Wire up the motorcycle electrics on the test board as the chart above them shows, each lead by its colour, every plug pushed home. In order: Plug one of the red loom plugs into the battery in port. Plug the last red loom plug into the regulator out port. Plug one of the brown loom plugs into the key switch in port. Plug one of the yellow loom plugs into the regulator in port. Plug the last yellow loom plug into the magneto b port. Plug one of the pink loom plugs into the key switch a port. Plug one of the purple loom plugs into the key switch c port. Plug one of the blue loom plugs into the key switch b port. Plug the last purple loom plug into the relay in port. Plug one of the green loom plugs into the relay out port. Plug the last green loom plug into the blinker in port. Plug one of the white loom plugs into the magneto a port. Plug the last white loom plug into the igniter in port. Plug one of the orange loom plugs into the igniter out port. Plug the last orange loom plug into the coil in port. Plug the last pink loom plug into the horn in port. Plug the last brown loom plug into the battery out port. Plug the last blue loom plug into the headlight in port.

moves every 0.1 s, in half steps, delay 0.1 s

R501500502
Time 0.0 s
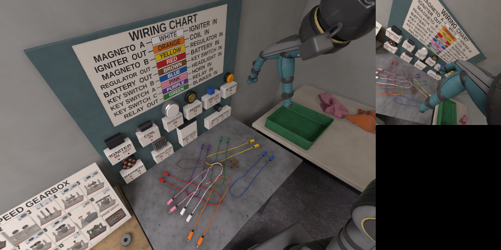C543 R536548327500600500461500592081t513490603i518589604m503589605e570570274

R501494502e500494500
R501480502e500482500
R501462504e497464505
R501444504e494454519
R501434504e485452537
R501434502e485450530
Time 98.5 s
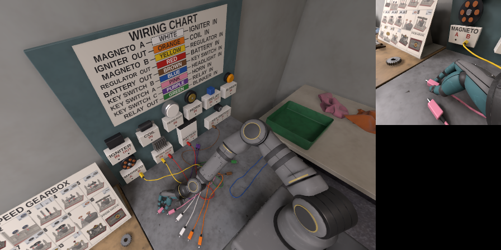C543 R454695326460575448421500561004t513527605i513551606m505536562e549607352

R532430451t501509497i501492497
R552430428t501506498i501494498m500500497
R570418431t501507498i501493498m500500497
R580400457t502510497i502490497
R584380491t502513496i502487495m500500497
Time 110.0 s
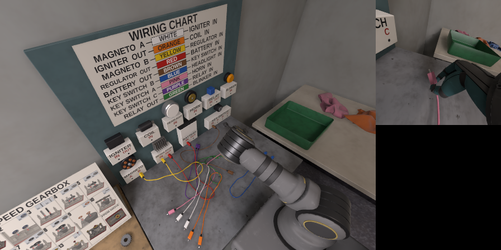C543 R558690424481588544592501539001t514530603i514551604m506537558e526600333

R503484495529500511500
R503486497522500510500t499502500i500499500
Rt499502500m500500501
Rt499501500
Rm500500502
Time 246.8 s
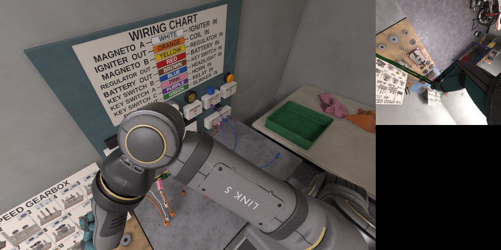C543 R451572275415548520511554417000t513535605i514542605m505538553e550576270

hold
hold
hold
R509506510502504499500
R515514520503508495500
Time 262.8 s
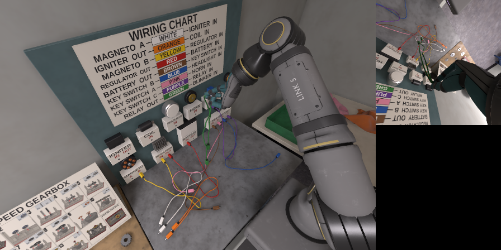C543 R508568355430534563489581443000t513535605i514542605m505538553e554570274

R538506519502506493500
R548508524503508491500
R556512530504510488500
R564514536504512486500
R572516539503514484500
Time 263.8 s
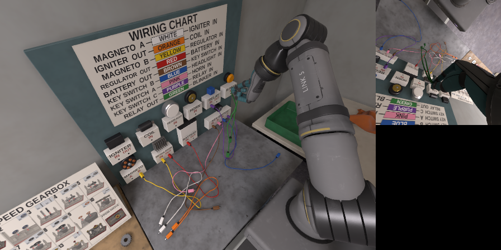C543 R531573367447542573495585448000t513535605i514542605m505538553e551570278

R595528572501522472500
R594530574499522471500
R590528580499522471500
R586526583496524470500
R582526589496524470500e503484573
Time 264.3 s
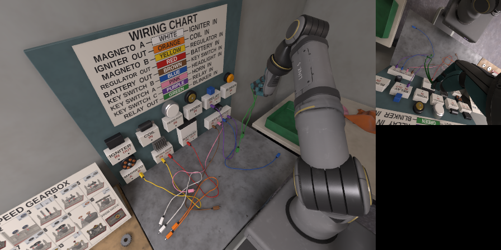C543 R551579381466550580504585448000t512535605i514542605m505538553e551567288

R576524591496526470500e505488578
R569526589494524470500e507490580
R564524584493522473500
R557526578492518477500
R552528569492514482500
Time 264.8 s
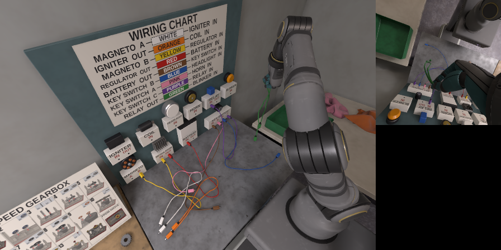C543 R567585399491558581512581443000t512535605i514542605m505538553e552564304

R547530558491510486500
R542530549491506490500
R536530539492504494500
R530530528493502498500
R525528519494502500500
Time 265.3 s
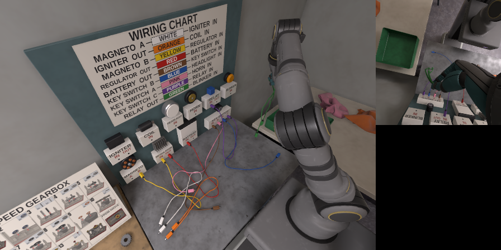C543 R577591410502564577516576436000t512535605i514542605m505538553e553566318

R519524513
R513516508
hold
hold
R500500500
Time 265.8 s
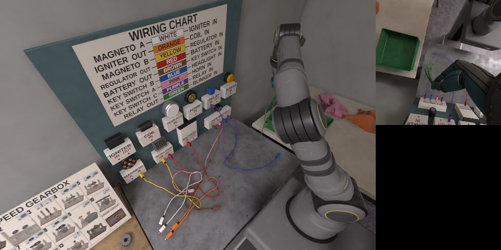C543 R581595412503566575515574434000t512535605i514542605m505538553e554566322

hold
hold
hold
hold
hold
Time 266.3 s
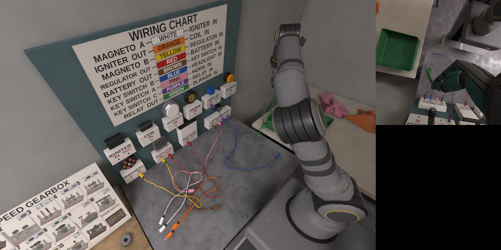C543 R581595412503566575515574434000t512535605i514542605m505538553e554566321

hold
hold
R508514504496500499500
R516528505494500500500
R522546501492500501500
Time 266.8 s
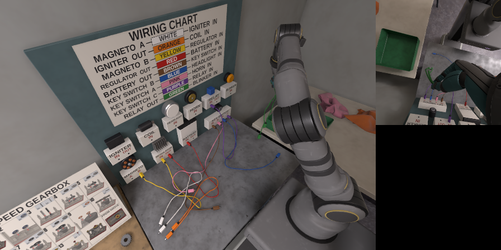C543 R581596412503566575515574434000t512535605i514542605m505538553e554566322

R520556491492500501500
R509560470490500501500
R494558451489500499500e472508467
R480554439489500499500e458516457
R468550435489500499500e456520451
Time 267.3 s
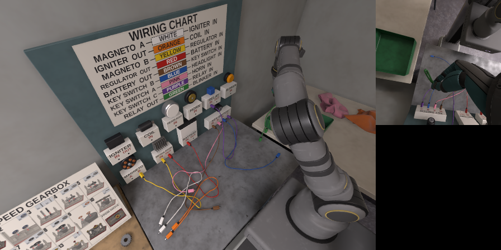C543 R584607409502571570515569430000t512535605i514542605m505538553e553567321

R455548441489500499500
R447546448487500500500
R439546455487500500500
R436546460485500501500
R439552463482500502500
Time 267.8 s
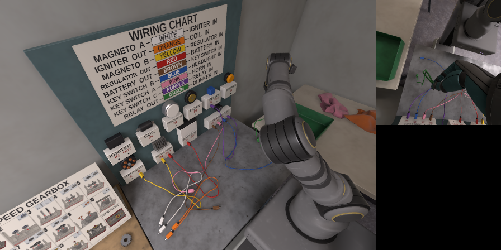C543 R575617397502576565515564425000t512535605i514542605m505538553e545571312

R448558464477500501500
R465566465473500501500
R481572462468500500500
R498574461465500501500
R507574458463500502500
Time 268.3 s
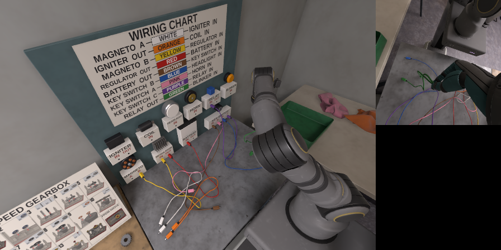C543 R565629389502585553515552416000t512535605i514542605m505538553e541574310

R513574456465500501500
R515574455466500501500
R513574456469500502500
R513574456471500501500
R510576454475500500500
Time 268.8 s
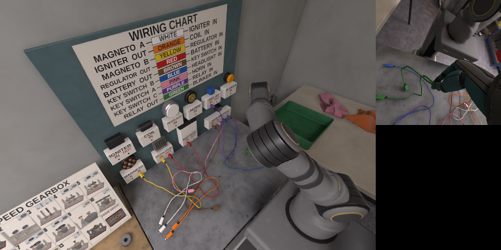C543 R567645380501595531514530406000t512535605i514542605m505538553e540576316

R508576453477500501500
R506576454479500501500
R505576452479500501500
R506576454481500500500
R505576452481500500500e480532517
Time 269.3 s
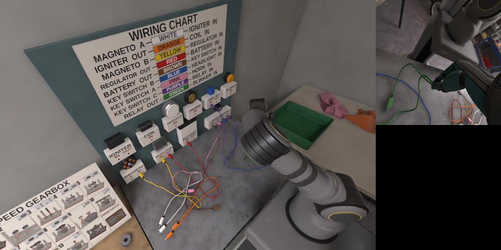C543 R568660370501599515514515402000t512535605i514542605m505538553e538580320

R505574452484500501500e482534516
R505574452485500501500
R506568456488500502500
R505562458490500501500
R504552467
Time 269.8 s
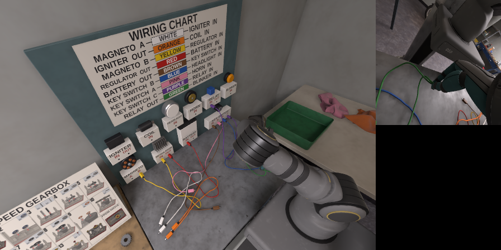C543 R569676359500600504514503401000t512535605i514542605m505538553e535587323

R503542472496500499500
R503526482
hold
hold
hold
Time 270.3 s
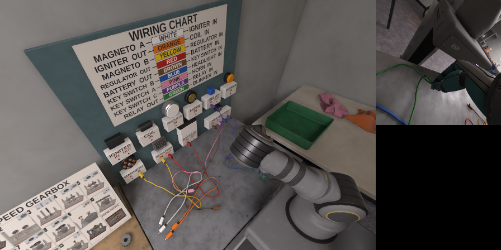C543 R569683354500600500514500401000t512535605i514542605m505538553e534590324

hold
Rt504527486i505474485m500500501
Rt503512494i502490495m500499504
Rt501494499i499508500m500500505
Rt501488499i498517501m500498507
Rt501486500i496517500m500499506
Rt500489500i497512500
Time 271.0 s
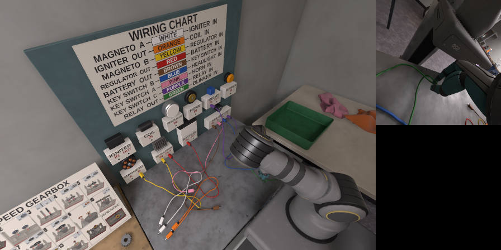C543 R569684354500600500514500401003t513528604i514552606m505537559e534590324

Rt500496500i499503499
Ri500499500
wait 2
R501494502
R499482503
R499468504
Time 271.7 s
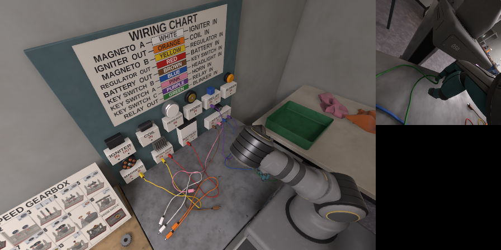C543 R569683354500600500514500401013t513522604i512557605m505536562e534590324

R498454507
R496446512
R494438521
R493438530
R491444537e507490502
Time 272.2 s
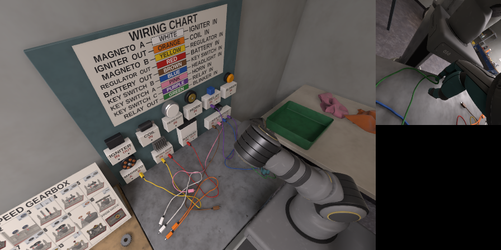C543 R568673356500600501514501401013t513522604i512557605m505536562e535585321

R491454537
R492464534
R494474527
hold
hold
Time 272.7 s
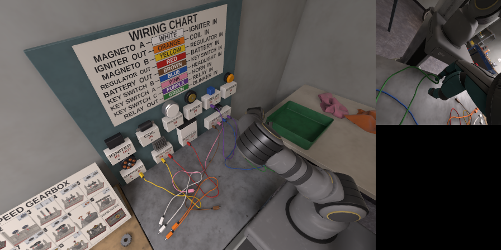C543 R567665363500600500514500401013t513522604i512557605m505536562e537583322

hold
hold
R498506501494500500500t500497500i500503500
R497514499487500498500t500491500i500509500
R496518499480500498500t500486500i500514500
R496520499478500497500t500485500i500514500
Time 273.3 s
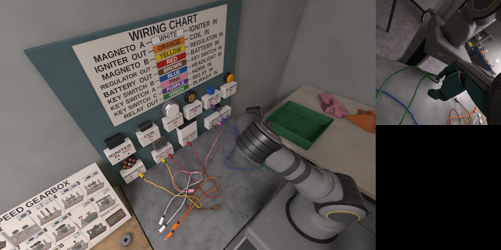C543 R566666363501600496514496401020t513517604i513563605m505536562e537584324

R494518502476500497500t500490500
R496518501473500496500
R496518501473500496500
R496520499475500496500
R496520499478500497500
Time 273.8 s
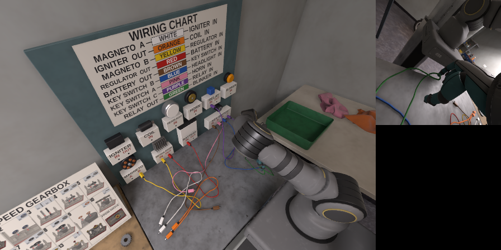C543 R565670362503598479514479403038t513505604i512574605m505536562e537591331

R496518499482502497500
hold
R500506500494500500500
hold
R500500500
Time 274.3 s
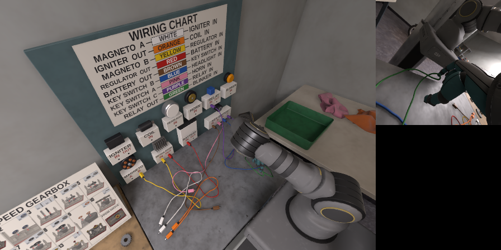C543 R565672362505595470513469406038t513505604i512574605m505536562e537596336

hold
hold
R484484495
R468470487503502501500
R455456485506508506500
R452450489513518513500
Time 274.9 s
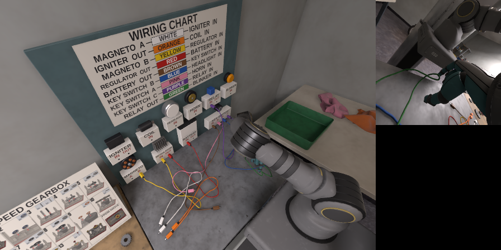C543 R562670361504595470513470406038t513505604i512574605m505536562e537595335

R457452497517526520500e525434473
R464456506522532522500e535428478
R472462516525534523500
R477464520527534523500
R481468525526532521500
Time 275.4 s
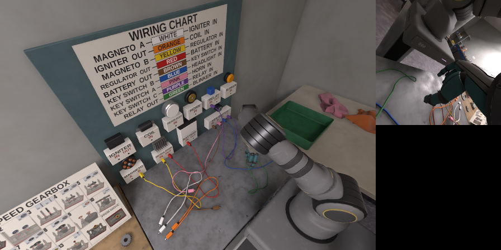C543 R553661362487598484498484401038t513505604i513574605m505536562e541582329

R482472527525528517500
R483474527521524514500
R485476526518520511500
R489482518
R495490510506508504500
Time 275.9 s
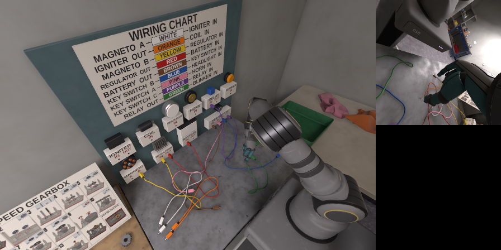C543 R549656367476597503481499402038t513505604i512574605m505536562e546575325

hold
hold
hold
R504504513t500507500i500495500
R508506529t500513500i500489500
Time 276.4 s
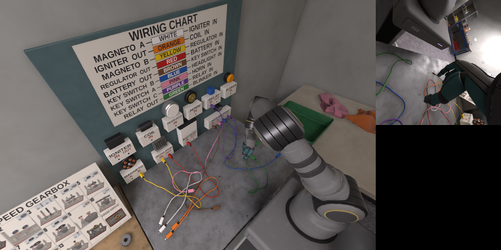C543 R549655368475597505479500402038t513505604i512574605m505536562e546574324

R511512553501504502500t500513500i500488500
R512516576503512508500t500511500i500488500
R508520601505526515500t500501500i500497500
R502522621508538523500t501510498i502488497m500500499
R494524635512550530500t500501500i500496500m500500501
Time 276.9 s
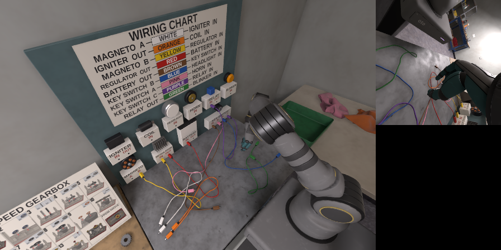C543 R550658381471595509472500404018t513518604i513561605m505536562e547579334

R489526645515558533500t500503500
R486526648520560534500t500506499i500495499m500501500e540548571
R482528649523560532500t500500501i500501500m500501500
R481532645524556528500
R476536637523552524500
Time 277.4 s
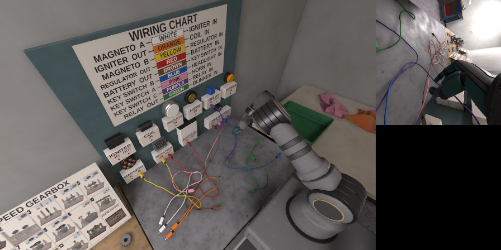C543 R548663411459585532438500421009t513524604i513554605m505537562e555588350

R473540614519540519500t500499500
R469540590515530514500
R470536563
R476530542
R485520524
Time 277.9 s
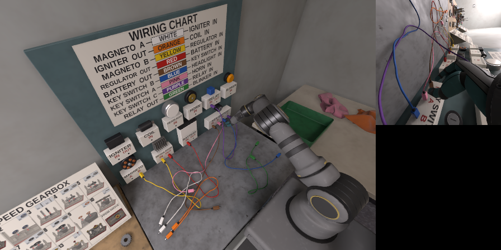C543 R542670431460577550422500437012t513522605i513557605m505537562e561598358

hold
R497502503
hold
hold
hold
R492512509
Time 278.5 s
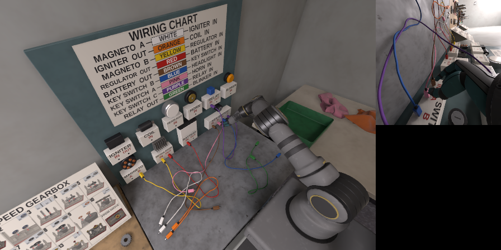C543 R541672433460576551421500438012t513522604i513557605m505537562e561601359

R484524516
R478534522
R480534523
R484528520
R488522515
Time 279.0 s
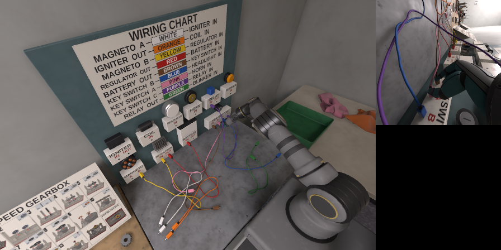C543 R538677437460577550422500438012t513522604i513557605m505537562e562606361

hold
R497506503
hold
hold
hold
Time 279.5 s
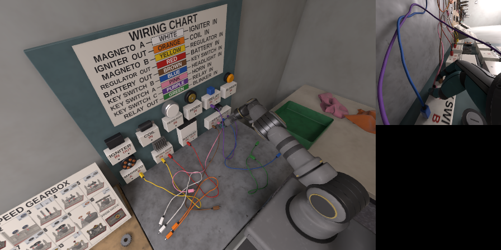C543 R537680438460576551421500438012t513522604i513557605m505537562e563610362

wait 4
R502498499
hold
hold
hold
Rt500503500i500498500
Rt500505500i500496500
Rt500505500
Rt500505500i500496500
Rt500504500i500496500
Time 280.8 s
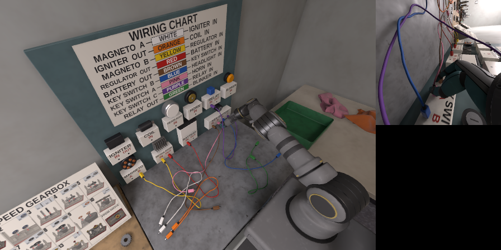C543 R537679438460576551421500438006t513526605i513553605m505537562e563610362

Rt500504500i500496500
Rt499504500i500496500
Rt499504500i500496500
Rt500505500i501496500
Rt500499500i501495500
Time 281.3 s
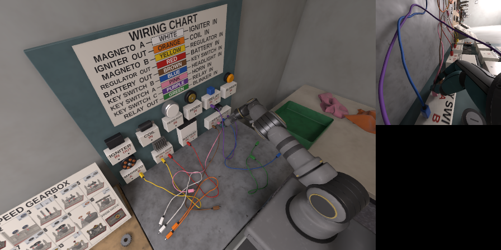C543 R537679438460576551421500438000t513531605i513548605m505537562e563610362

Rt500501499i500497500
Rt501513495i502488495m500499499
Rt503525490i504479489m500500497
R499502504t504532484i506473483
R499504511i506473484m500500497
